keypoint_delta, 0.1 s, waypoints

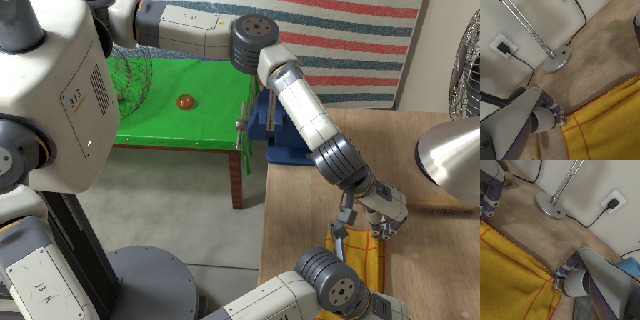R 204 803 305, -1 100 0, 99 1 -15, 0, tips 15 40 125, 21 52 126, 4 48 125, -13 47 122, -27 49 109. L 248 802 501, -1 100 0, -99 -1 14, 0, tips 15 -43 125, 20 -54 126, 3 -50 126, -13 -47 122, -28 -48 110. Base. Camera 1252, -3 75 66, 100 4 0

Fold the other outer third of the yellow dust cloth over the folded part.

R495490500496500501504500499t502523491i499486494m501494497r500500500l499501500 L493490500504500500504500500t503474489i499515494m501509495r500499500l500500500 B500500500
